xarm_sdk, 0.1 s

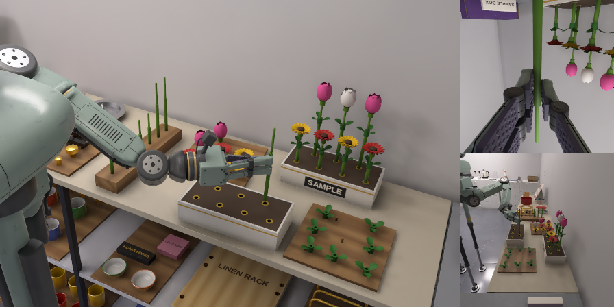R 635 -329 173, 50 -87 -1, 87 50 0, 8. Base. Camera -257 -557 799, 79 27 -55, 35 -94 4
arm.set_servo_cartesian([635.2, -329.4, 173.0, 166.4, 89.4, 106.4])
arm.set_gripper_position(56)
base.move(0.0, 0.0, 0.0)

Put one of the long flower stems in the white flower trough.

arm.set_servo_cartesian([635.2, -329.4, 170.0, 197.6, 89.8, 137.6])
arm.set_gripper_position(0)
